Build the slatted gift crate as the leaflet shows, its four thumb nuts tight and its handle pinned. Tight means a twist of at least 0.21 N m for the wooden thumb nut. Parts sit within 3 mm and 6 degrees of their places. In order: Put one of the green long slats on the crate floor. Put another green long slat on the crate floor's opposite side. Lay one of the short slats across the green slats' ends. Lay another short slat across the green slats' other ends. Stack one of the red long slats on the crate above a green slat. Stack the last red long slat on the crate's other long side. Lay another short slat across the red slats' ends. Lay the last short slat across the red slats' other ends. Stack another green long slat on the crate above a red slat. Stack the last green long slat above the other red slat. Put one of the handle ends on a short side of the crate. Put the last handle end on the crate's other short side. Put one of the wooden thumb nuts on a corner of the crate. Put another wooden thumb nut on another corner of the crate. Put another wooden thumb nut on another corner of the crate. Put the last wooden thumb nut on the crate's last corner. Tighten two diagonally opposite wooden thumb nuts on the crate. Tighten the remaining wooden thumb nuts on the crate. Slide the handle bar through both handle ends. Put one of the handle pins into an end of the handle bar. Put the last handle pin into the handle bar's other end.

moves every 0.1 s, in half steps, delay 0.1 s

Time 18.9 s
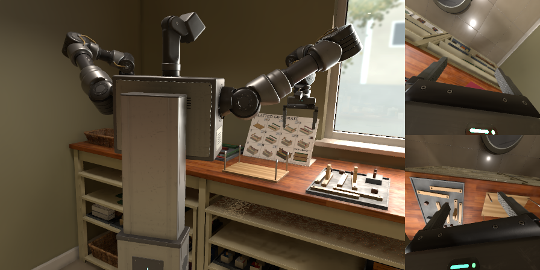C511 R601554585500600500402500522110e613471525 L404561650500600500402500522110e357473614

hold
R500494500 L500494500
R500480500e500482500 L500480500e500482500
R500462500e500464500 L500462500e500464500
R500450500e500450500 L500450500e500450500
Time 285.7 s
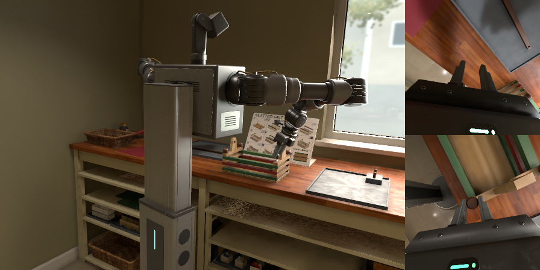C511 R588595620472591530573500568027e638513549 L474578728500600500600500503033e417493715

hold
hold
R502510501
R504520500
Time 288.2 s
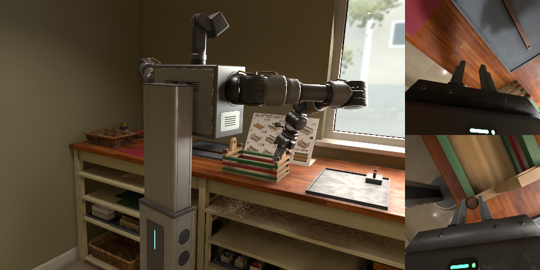C511 R588598619472591530573500568027e638515549 L474578728500600500600500503033e417493715

R498502504500500500514
R497502503500500500510
hold
hold
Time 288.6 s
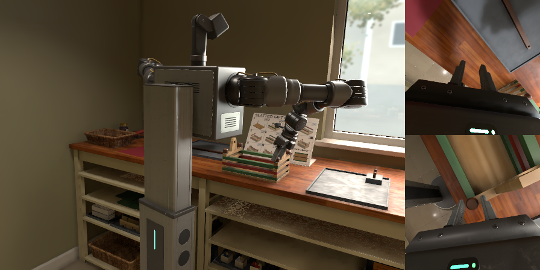C511 R588599620472591530573500568041e638515550 L474577728500600500600500503033e417494715

hold
hold
R501500498
hold
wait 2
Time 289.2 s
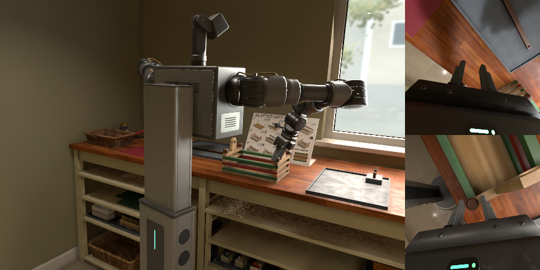C511 R588599620472591530573500568037e638515550 L474578728500600500600500503033e417494715

R500480500 L514502493500490500505
R498458499500496500500 L532504486500476500500
R498440499494474493500 L562506472500454500500
R498440495488446486504 L583508464500436500500e581486520
R500458496484420476500 L601512458500426500500e598486520
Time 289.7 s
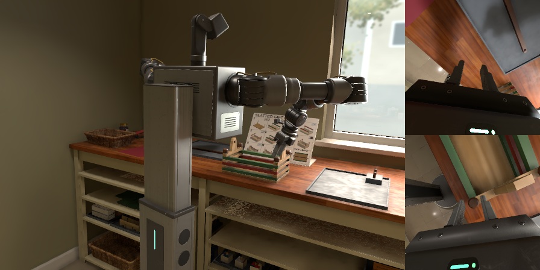C511 R588592619472592527569500572037e638510550 L479578726500600500598500519038e422493716

R501480494484408471500 L609514460500420500500e610490517
R502498496488402467497 L609516455500418500500e614502512
R503502497495402467500 L606512452500418500500e613502505
R506508501500404465500 L603512448499420497500e609486495
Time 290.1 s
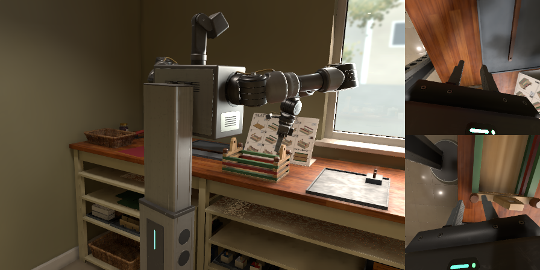C511 R588587618478597507527499596041e633498567 L497580719499600500580500559038e443491720

R506514501505414469500 L603510448499418497500e610486488
R504520502504442480500 L604508451501418498500
R503524499 L605512454500418500500
R501520498 L609514455500418500500
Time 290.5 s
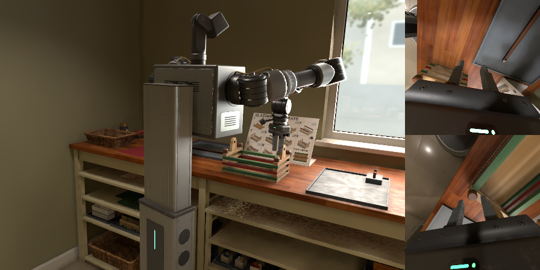C511 R589589619499600500464500593038e628494579 L519583708500600500532500595038e464490718

R501512498 L608516457500418500500
L603514457501422498500
L595516456501426498500e594510460
L579516462501438498500e581500459
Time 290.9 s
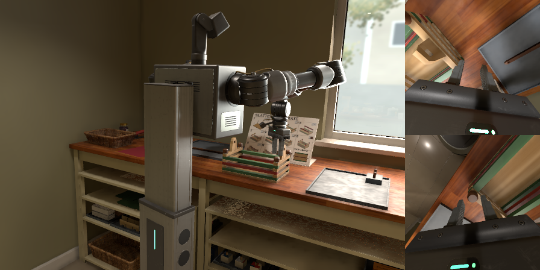C511 R589592618500600500462500592038e628497580 L540586700499600500478500598038e485495713

R500500500 L559518473501452498500e560504467
L536518487500472500500
L514518497
L501514503
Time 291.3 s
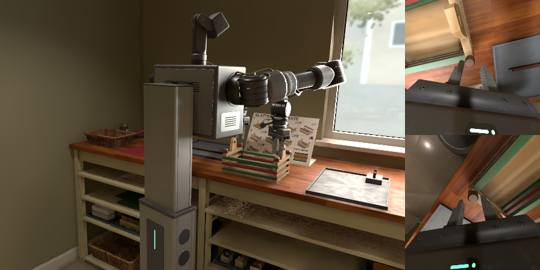C511 R589592618500600500462500593038e628497580 L553589694499600500447499585038e498496706

L496510500
hold
hold
hold
